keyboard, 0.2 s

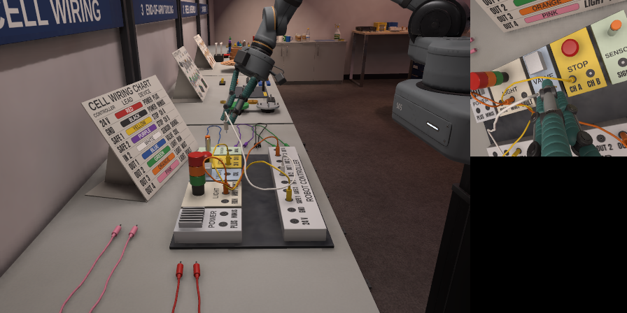R -22 290 1009, -44 86 -24, -34 9 94, 16. Base. Camera 475, -1 37 93, 100 2 0

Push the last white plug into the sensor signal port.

> d2 f5 w31 k5 e6 j1 x7
